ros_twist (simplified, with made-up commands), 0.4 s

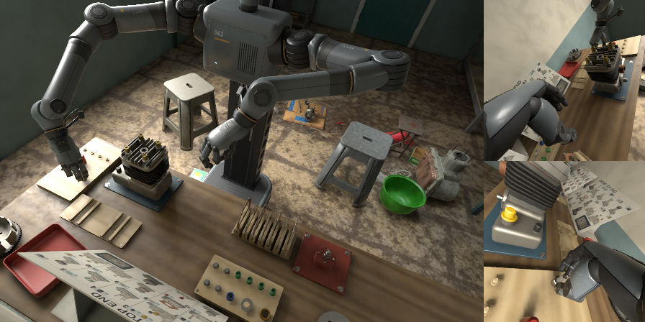R 633 -319 42, 0 0 -100, 50 86 0, 22, tips 17 28 123, 25 66 125, 6 66 124, -13 41 67. L 506 144 243, 0 0 -100, -83 56 0, 47, tips 17 -15 124, 26 -78 125, 6 -78 125, -13 -40 66. Base. Camera 1014 399 832, -65 -24 -72, -43 90 9

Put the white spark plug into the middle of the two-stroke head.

right_twist: {linear: {x: -0.001, y: -0.002, z: 0.001}, angular: {x: 0.00, y: 0.00, z: 0.00}}
right_gripper: {position: 0.010}
right_thumb: {thumb_x: 0.000, thumb_y: 0.013, thumb_z: 0.000}
right_index: {index_x: -0.002, index_y: -0.014, index_z: 0.002}
right_middle: {middle_x: 0.000, middle_y: -0.012, middle_z: 0.000}
right_ring: {ring_x: 0.000, ring_y: 0.000, ring_z: 0.000}
left_twist: {linear: {x: 0.000, y: 0.000, z: 0.000}, angular: {x: 0.00, y: 0.00, z: 0.00}}
left_gripper: {position: 0.047}
left_thumb: {thumb_x: 0.000, thumb_y: 0.000, thumb_z: 0.000}
left_index: {index_x: 0.000, index_y: 0.000, index_z: 0.000}
left_middle: {middle_x: 0.000, middle_y: 0.000, middle_z: 0.000}
left_ring: {ring_x: 0.000, ring_y: 0.000, ring_z: 0.000}
cmd_vel: {linear: {x: 0.000, y: 0.000}, angular: {z: 0.000}}
